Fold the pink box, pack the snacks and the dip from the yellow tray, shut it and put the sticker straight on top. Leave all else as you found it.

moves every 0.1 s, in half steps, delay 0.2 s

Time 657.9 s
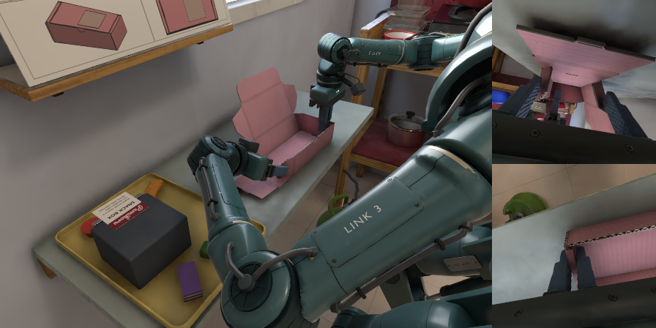C535 R550612448500600500438499422009e620569476 L509610409553553566422500562088e504579300

L499500502501500498505
R501502498500500500505 L499498502501500498516
L499496502
R500500500 L497494503502500501508
R498498499500500500497
L497496503502498499500
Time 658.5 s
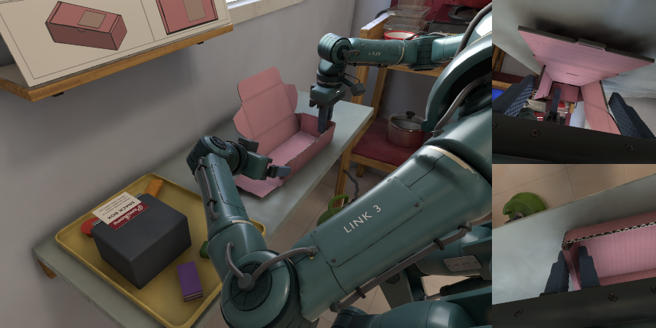C535 R550612448499600500438499422014e620569476 L509610409553553566422500562105e504579301

L499496504
L501498504501500498500
L504498507
L505498510502500499500
L505498510
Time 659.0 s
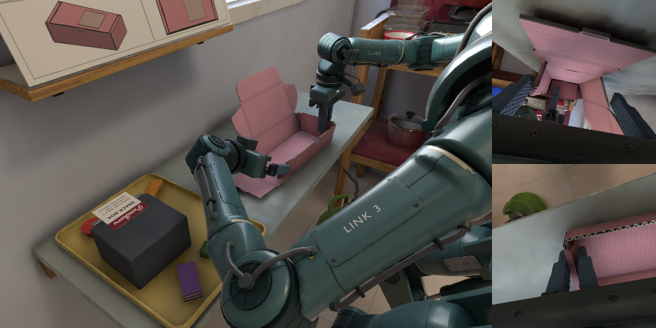C535 R550612448499600500438499422012e620569476 L509609410553551567422500562110e504580301

L505500510
L504500507
L505500506500500500497
R499500498 L506502502
L506502500501500498492
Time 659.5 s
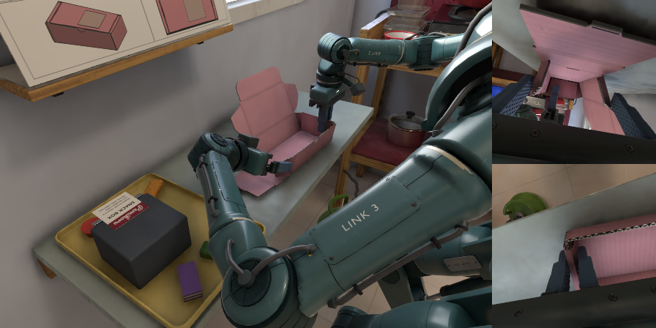C535 R550612448500600500438499422012e620569476 L509609412553551568421500562110e504580303

L507502498
L505500497500502500494
L505500497
L505500497500500500495
L507500496
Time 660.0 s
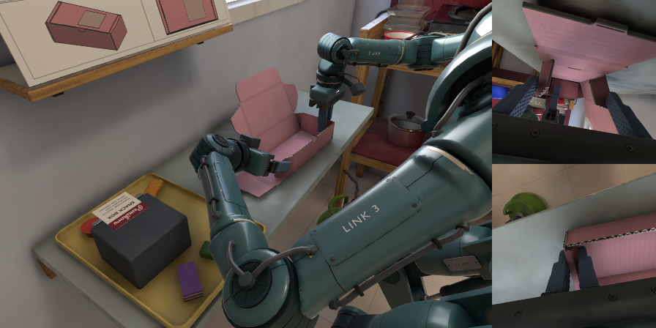C535 R550612448500600500438500422012e620569476 L510609412554550568422500562096e504580302

L507500496500500500496
hold
L502502499
hold
L502500499
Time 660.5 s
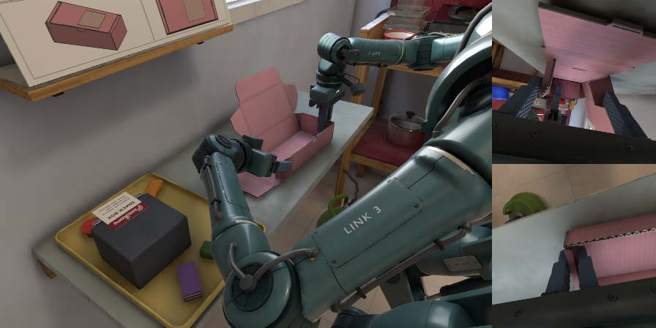C535 R550612448499600500438499422012e620569476 L512609411553550568421500562088e504580301

L502500499
L501500498500500500503
hold
L500500500500500500496
hold
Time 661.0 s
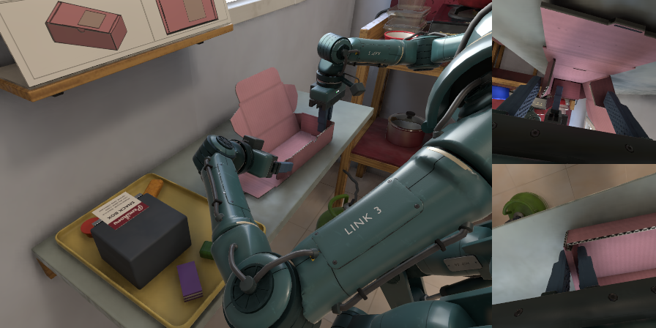C535 R550612448499600500438499422012e620569476 L512609410553551568421500562091e504580301

hold
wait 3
L498502499501502498497
L496504499502504499492
L494506500502506499500
L493506502501506498493
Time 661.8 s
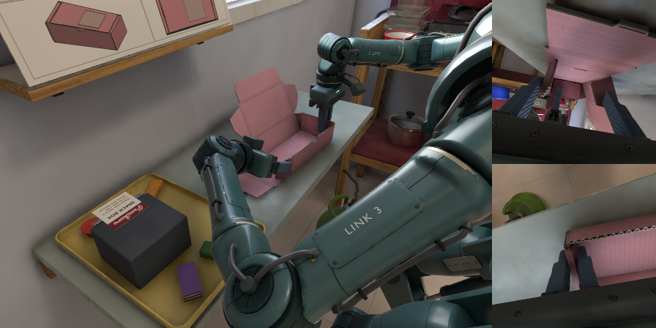C535 R550612448499600500438499422012e620569476 L512609410554550568422500562086e504580301

L494506505501506498500
L495506503502504501493
L497504503502502501500
L498504506501500498493
L498504506
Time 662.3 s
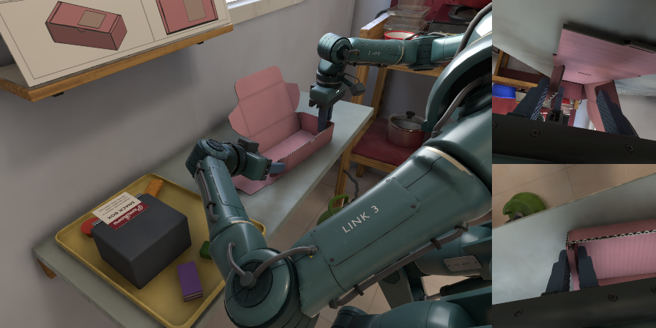C535 R550612448499600500438499422012e620569476 L510611411558548566425500566065e504582303

L498504506502500499495
L500502506
L504502507500498500496
L506502508
L508500509
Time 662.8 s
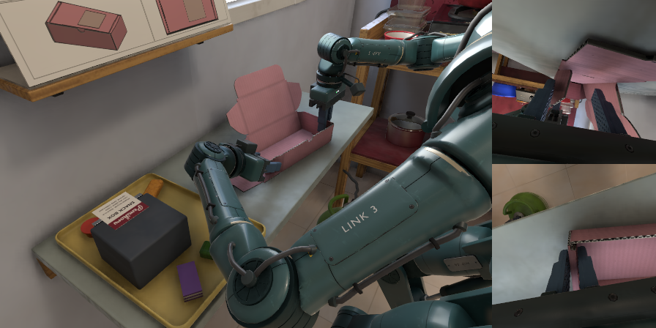C535 R550612448499600500438500422012e620569476 L510611412558547566425500566053e505583305

L507500511
L507502511
L509502511
L510500514
L514500515
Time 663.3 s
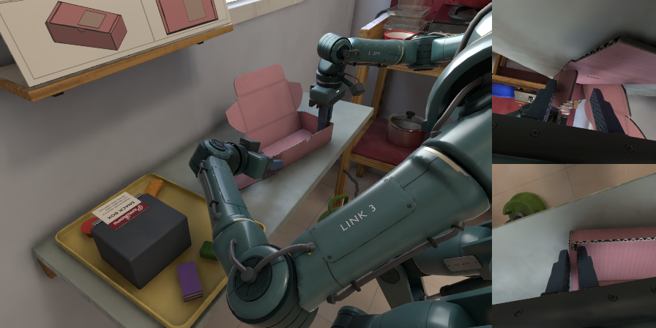C535 R550612448499600500438499422013e620569476 L511612414558547567424500566049e505583306

L512500514500500500504
L507500511
L506500508500500500510
L506500506
L507500504500500500505
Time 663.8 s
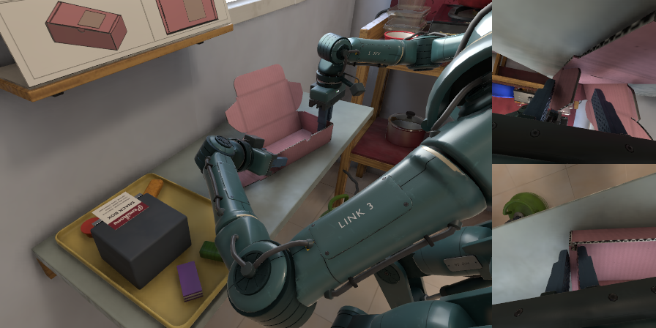C535 R550612448500600500438499422013e620569476 L514612417558547566425500566053e505584309

L505500504
L503500503500500500507
L505500504
L505500504500498500503
L506502502
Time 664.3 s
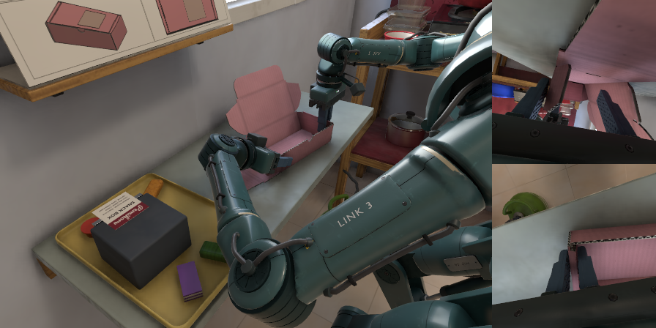C535 R550612448499600500438499422012e620569476 L516612418558547566425500566072e505585310

L502502501500500500500
hold
L500500500
hold
hold
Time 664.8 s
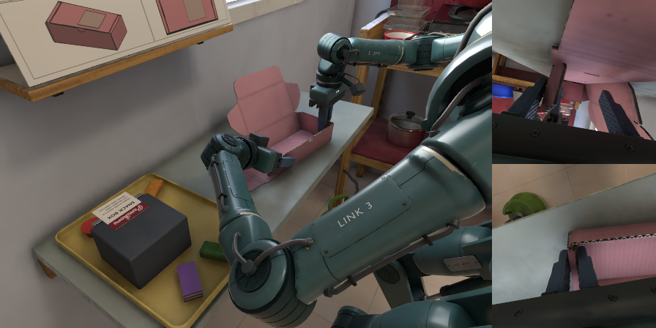C535 R550612448499600500438499422012e620569476 L516612419558547566425500566075e505585310

hold
hold
L501498498
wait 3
L495500494
L489498488
L483498480498502501500
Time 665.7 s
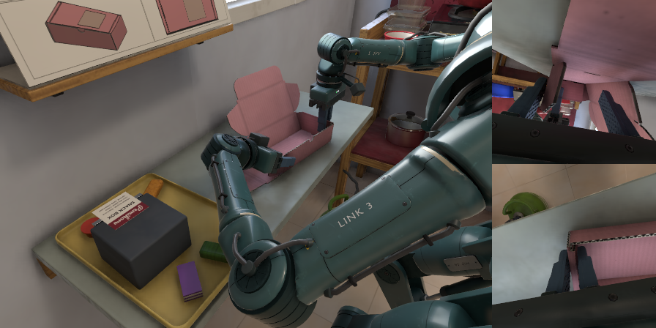C535 R550612448499600500438499422012e620569476 L517612419558547566425500566075e505585309

L478496475497502503504
L476494470
L476496470498500501500
L477496472498500501500
L477496474497500503500
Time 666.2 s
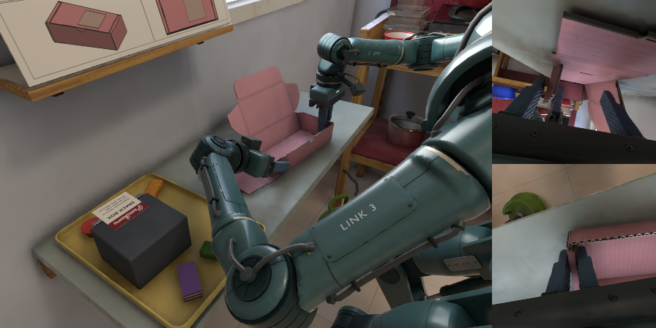C535 R550612448499600500438499422012e620569476 L511611412558549565425500566079e504582305

L477496474497498503500e494480479
L476496476497496503503
L479496479497494503500
R500500500500500500497 L484496483495494503505
R502500501 L490498486
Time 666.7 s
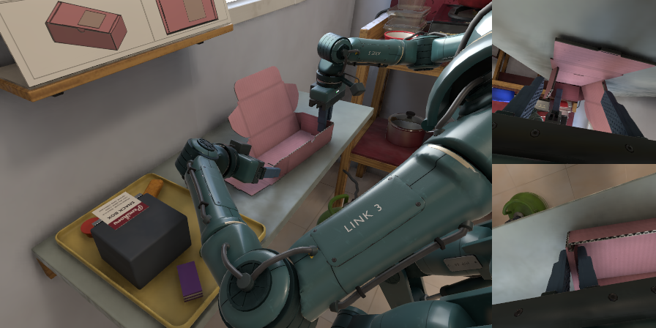C535 R550612448499600500438499422012e620569476 L505610405555553565424500565082e503578300

L496500493499498502506
L501504498
R500500500500500500497 L504504501500500500508
L506506502
L506506500500500500507
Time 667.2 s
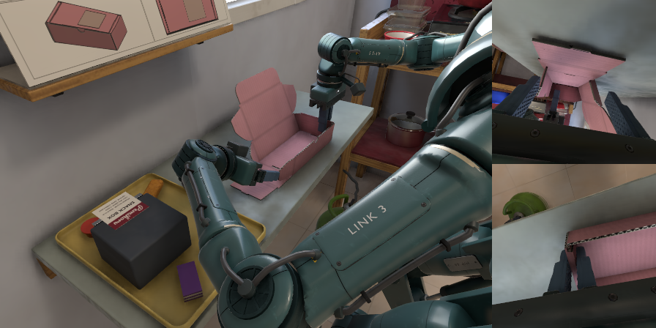C535 R550612448499600500438499422009e620569476 L504610403552554566422500562097e503576297

R502500501 L506506500
L504506501
L504504501
L504504501
L502502501
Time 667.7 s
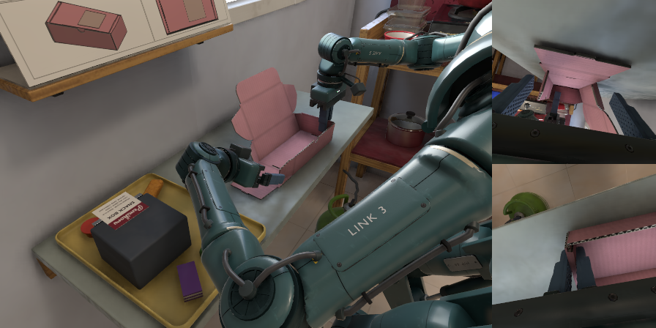C535 R550612448499600500438500422008e620569476 L505611403552554566422500563108e504577297

hold
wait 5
L503500505
L507500511
L512502514
L516502515501500498500
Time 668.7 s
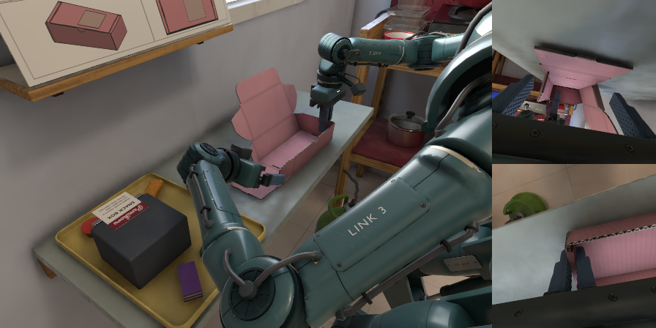C535 R550612448499600500438500422008e620569476 L505611404552554566422500563108e504577297

L512500514
L507500511502500499491
L503502509
L502502507502500499482
hold
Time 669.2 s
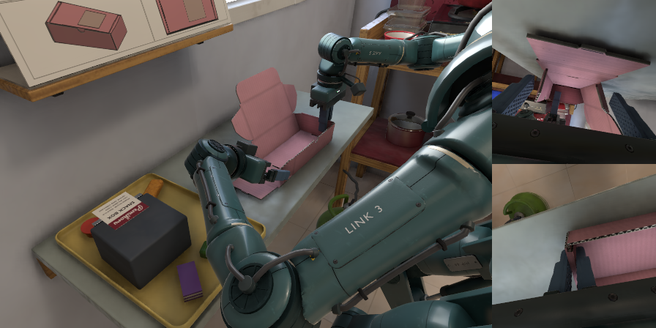C535 R550612448499600500438500422008e620569476 L508611407553553566422500563103e504579300

L499500504501500498483
L501500504
L503500505502500499490
L506500506502500499490
L508500509502498499489
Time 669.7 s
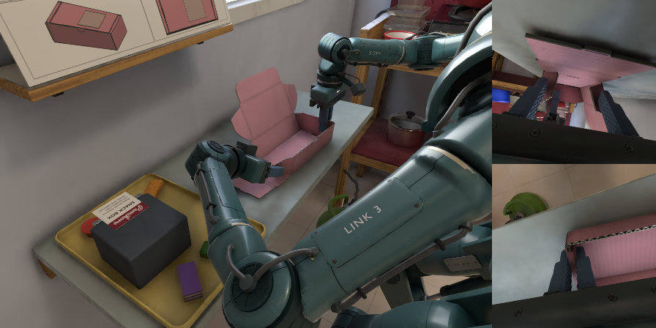C535 R550612448500600500438500422008e620569476 L509612409554552566422500563073e504580301

L510500509
L510500509500500500493
L510500509
L507500511500500500495
L507500511
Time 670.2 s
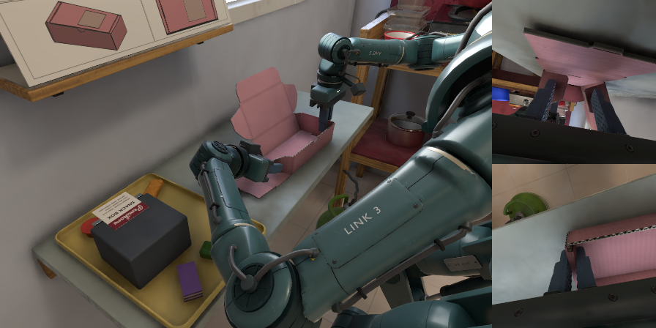C535 R550612448500600500437500422008e620569476 L511612411554551567422500562049e505581302

L507500511
L509500511
L509500511
L510500514
L510500514
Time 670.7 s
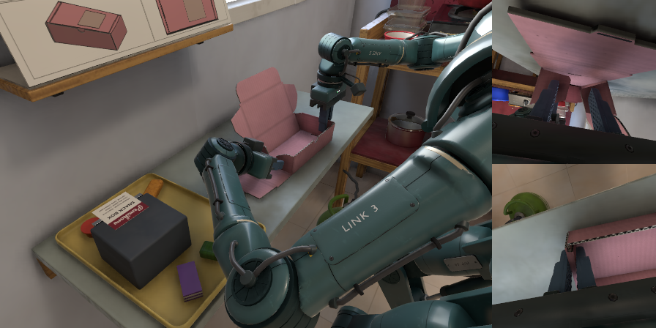C535 R550612448500600500438500422008e620569476 L512612413554551567422500562043e504582304

L509500511
L510500509500500500504
L508500509
L506498508500500500509
L506498508
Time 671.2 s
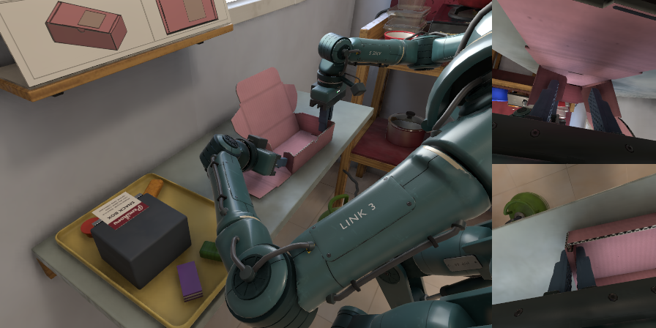C535 R550612448500600500438500422008e620569476 L515612416554551567422500562045e504583306

L506500506501500498505
L506500506
L505500506502500501505
L506500506
L505500504500500500503
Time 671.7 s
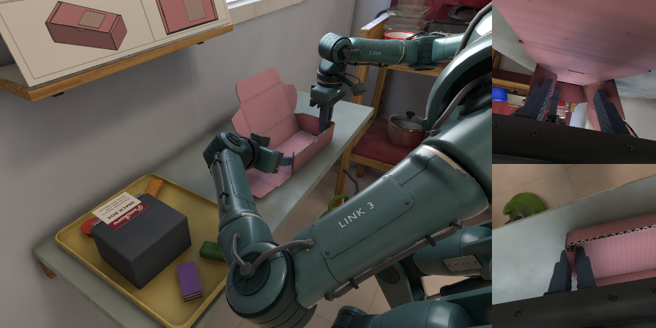C535 R550612448500600500438499422008e620569476 L516612418554550567422501562059e505583307

L505500504
hold
hold
hold
hold
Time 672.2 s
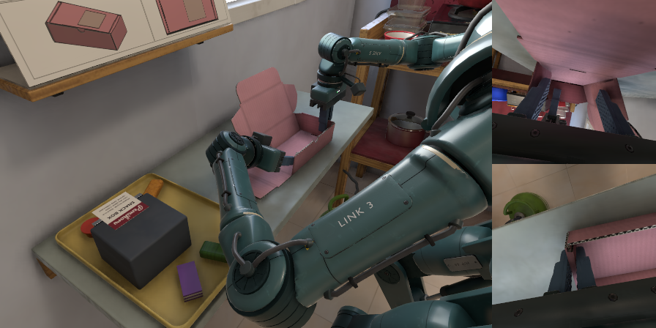C535 R550612448500600500438500422008e620569476 L517612419554550568422500562066e505583308

L501500502500500500504
L499500504
L497500503
L496500499500500500490
L492500493
R500500500 L490500486500500500490
L487500481500500500490
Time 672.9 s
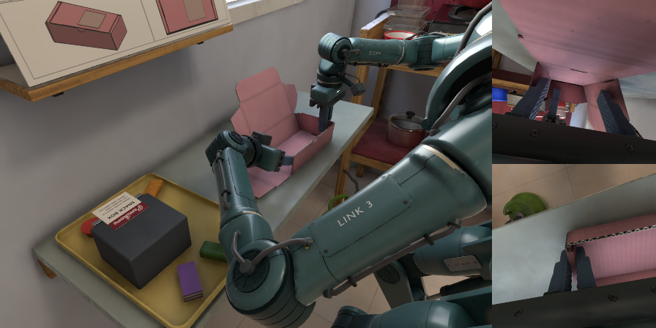C535 R550612448499600500437500422008e620569476 L517612419554551567422500562066e504583308

L484500478500500500485
L483500480
L482498482500500500494
L480492483
L477486485500500500493
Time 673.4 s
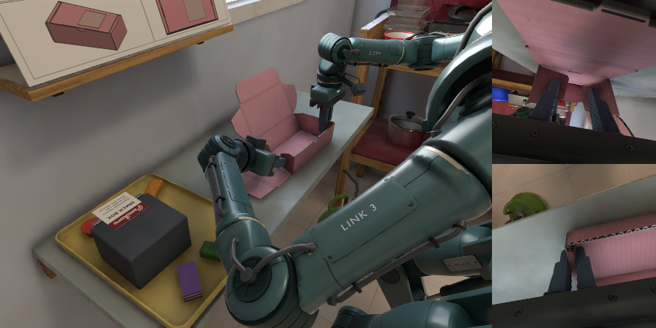C535 R550612448500600500438500422008e620569476 L513611414554551567422500562041e505582304

L483482488
L487480496500500500489
L491476503
L493472510500500500490
L496474513
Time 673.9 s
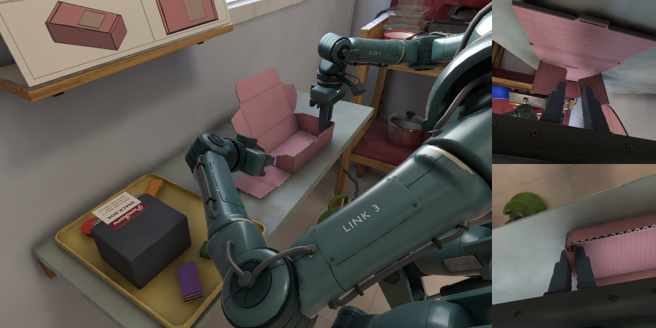C535 R550612448499600500438500422008e620569476 L509608411554550568422500562024e504580302

L497480516
L502490515
L507496519500500500492
L513500521
L514500523
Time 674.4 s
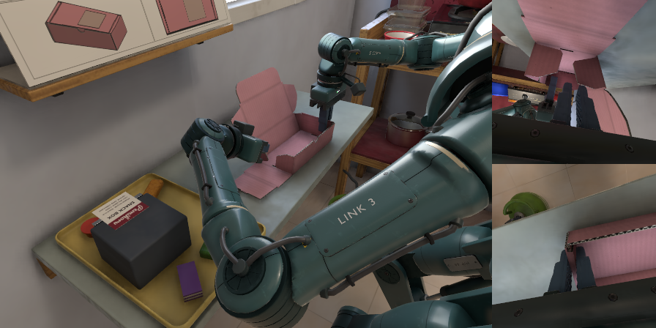C535 R550612448499600500438500422008e620569476 L507602414554550568422500562008e502579306

L513498519
L510498514
hold
L501500502
hold
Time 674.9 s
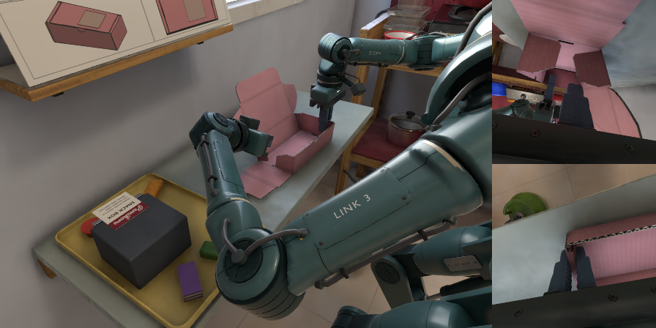C535 R550612448499600500438500422008e620569476 L511602419554550568422500562000e502580310

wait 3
L498502499
L498506499
L498508501500502500500
L498510501
L498510501
